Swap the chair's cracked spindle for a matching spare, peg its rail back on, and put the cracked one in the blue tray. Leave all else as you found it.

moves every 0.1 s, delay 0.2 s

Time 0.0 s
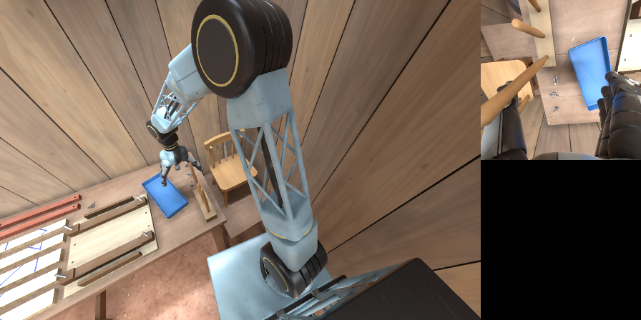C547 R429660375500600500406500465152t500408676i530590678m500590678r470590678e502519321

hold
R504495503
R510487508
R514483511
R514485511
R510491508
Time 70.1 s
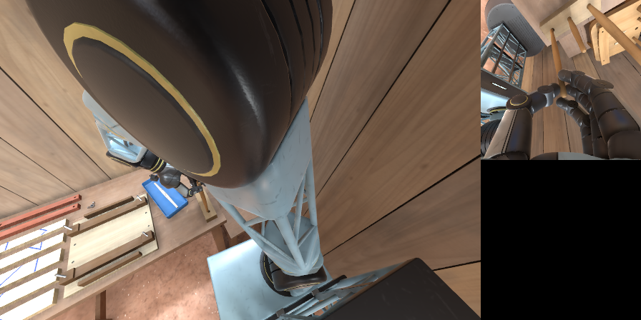C547 R459637343553584513501484599006t500488674i530503675m500517679r470502675e500511278

R517496538500477499500
R520498543500474500500
R520499547501472500500
R519500549501471500500t500509497m500486495
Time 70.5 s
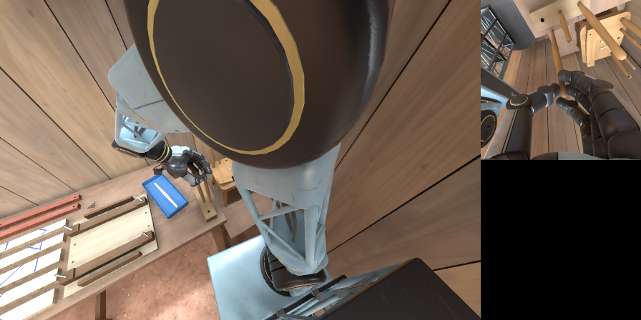C547 R465633356548584526475485596006t500488674i530503675m500517679r470502675e509509281

R516504550501471500500
R514507550501471501500
R513511551501472501500
R512512551501473501500i500499499m500485494r500499500
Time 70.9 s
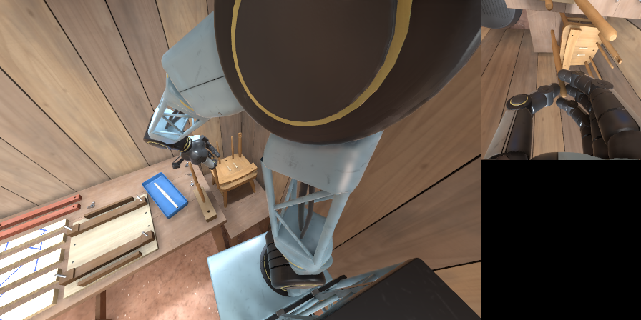C547 R472634377534584543438485577006t500488675i530503675m500517679r470501675e517507284

R511513550501475500500e490502508
R509514546501477501500e484503510
R507514542501480501500e481505513
R506513538501483501500e480506516
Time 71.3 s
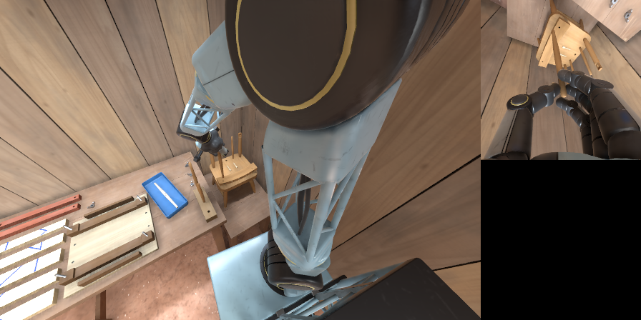C547 R477639399516584552414485549006t500488675i530502675m500517679r470501675e513508288

R504511533501487501500e483506516
R502508527501489501500e488505517
R501508523501490501500e493505518
R501507521501491501500e497504519
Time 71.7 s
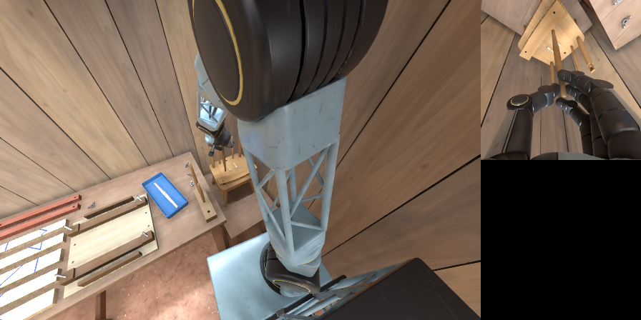C547 R479644414503584554406485529006t500488675i530502674m500517679r470501675e506511295

R501507520501493500500e500504519
R500507518500493500500e503504520
R500507517500493501500i500500501m500484494e505503520
R501506517500493501500e507503520
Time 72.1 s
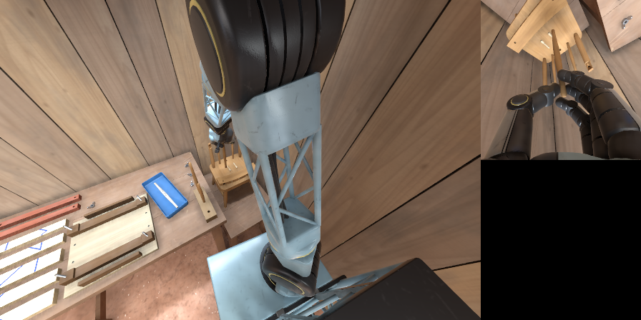C547 R479648423497584555403485517006t500488675i530502674m500517679r470501675e505512303

R501507516500493500500
R501508516500493500500
R501507517500494501500
R502507517500494501500e512504522
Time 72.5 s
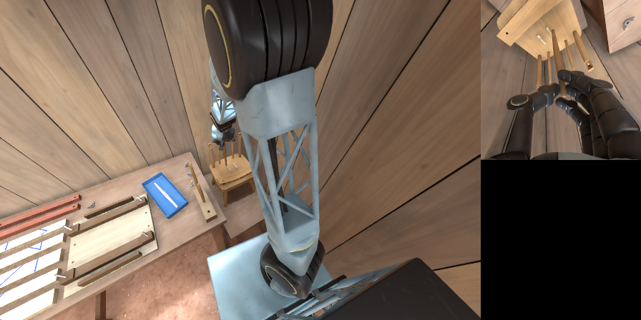C547 R479651430491584554401485508006t500488675i530502675m500517679r470501675e508514312

R502507516500493501500e512505521
R501506517501493500500e514505522
R502506518500493500500e516506523
R501508520500493501500e518507525
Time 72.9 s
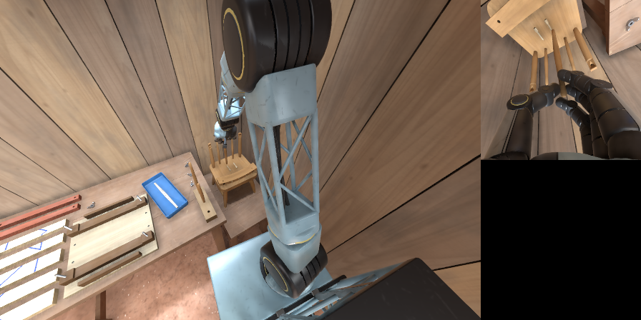C547 R480654437486584553401484498005t500488675i530502675m500517679r470501675e513516321

R500508522500492501500t500508497m500483493e519509527
R501508522500492501500e520510527
R501509523500492501500e519511528
R499513523500492500500e517514530
